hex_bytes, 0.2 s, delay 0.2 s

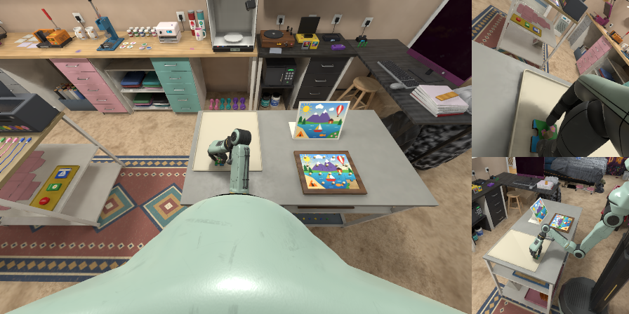R -103 742 455, 1 100 0, -92 0 40, 14, tips 19 33 149, 20 80 150, 8 52 90, -13 48 80. Base. Head 0 57. Camera 774, -1 84 54, 100 1 0

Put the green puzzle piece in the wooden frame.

7DB8028097FC80081CE0A800800800800800800800800800800800800800800800800800
